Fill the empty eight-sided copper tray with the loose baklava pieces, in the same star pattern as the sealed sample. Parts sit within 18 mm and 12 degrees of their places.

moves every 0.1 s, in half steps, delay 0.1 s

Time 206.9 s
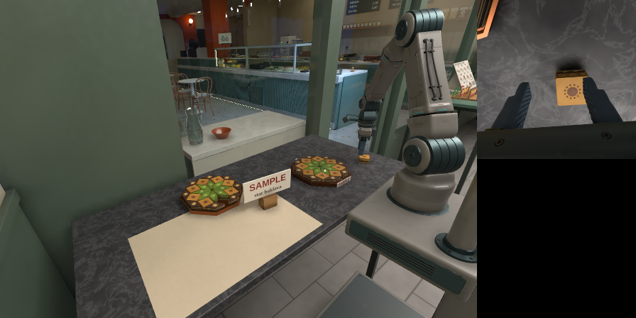C526 R642627505500600500539500592058e635498451

R528508508
R508502502500502500500
R500500500
hold
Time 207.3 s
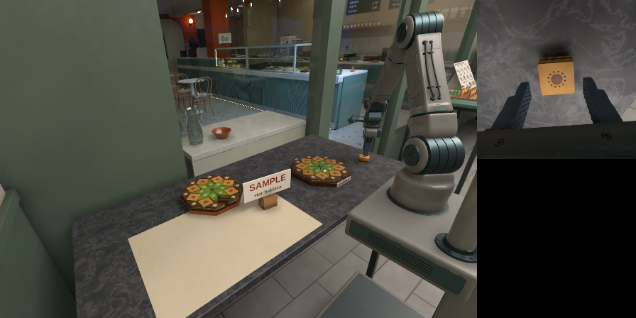C526 R647628507500600500540500592058e639500454

R500502500
R500516500
R500528500
R500528500
R500520500
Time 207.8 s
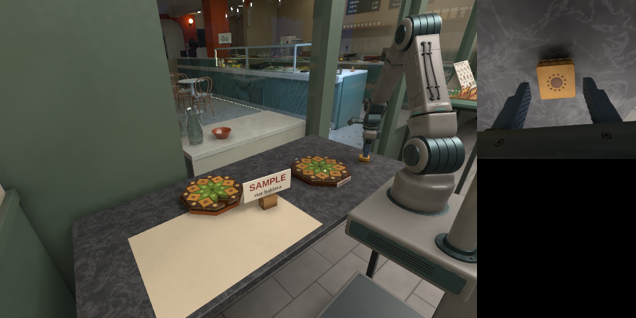C526 R647631507500600500540500592058e639501456

R500510500
hold
hold
R498500499500500500483
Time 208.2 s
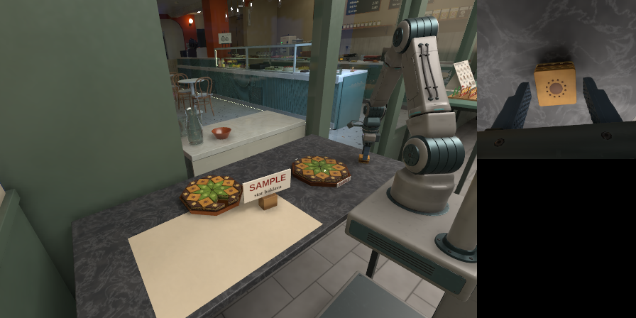C526 R647634507500600500540500592058e639503458

hold
R500500500
hold
hold
hold
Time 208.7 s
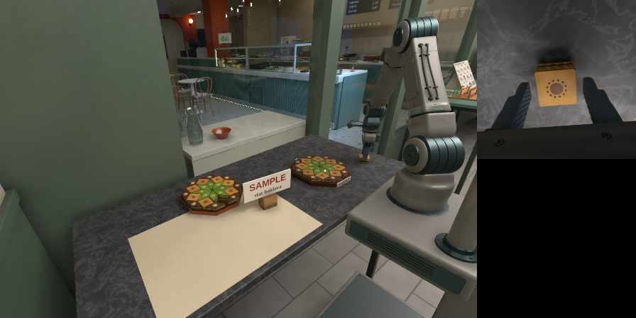C526 R647634507500600500540500592049e639503458

hold
hold
R500482500500500500496
R500452500
R482438491
